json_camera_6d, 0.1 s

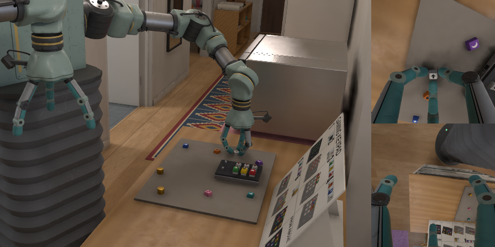R -276 -10 963, -4 92 38, 65 -27 71, 142, tips 0 -82 147, 71 41 147, -71 41 147. L 171 87 1534, -4 92 39, 55 34 -76, 24, tips 0 20 146, 17 -10 145, -17 -10 146. Base. Camera 690, 4 -92 -38
{"right": {"position": [-0.276, -0.010, 0.963], "rotation": [-0.756, -0.279, 0.592, 0.653, -0.267, 0.708], "gripper": 0.142, "thumb": [0.000, -0.082, 0.147], "index": [0.071, 0.041, 0.147], "middle": [-0.071, 0.041, 0.147]}, "left": {"position": [0.171, 0.087, 1.534], "rotation": [0.832, -0.185, 0.523, 0.554, 0.342, -0.759], "gripper": 0.024, "thumb": [0.000, 0.020, 0.146], "index": [0.017, -0.010, 0.145], "middle": [-0.017, -0.010, 0.146]}, "base": [0.000, 0.000, 0.000]}

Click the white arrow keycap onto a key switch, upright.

{"right": {"position": [-0.276, -0.010, 0.963], "rotation": [-0.756, -0.278, 0.592, 0.653, -0.268, 0.708], "gripper": 0.142, "thumb": [0.000, -0.082, 0.147], "index": [0.071, 0.041, 0.147], "middle": [-0.071, 0.041, 0.147]}, "left": {"position": [0.171, 0.089, 1.536], "rotation": [0.832, -0.186, 0.523, 0.554, 0.341, -0.760], "gripper": 0.021, "thumb": [0.000, 0.020, 0.146], "index": [0.017, -0.009, 0.145], "middle": [-0.017, -0.010, 0.146]}, "base": [0.000, 0.000, 0.000]}
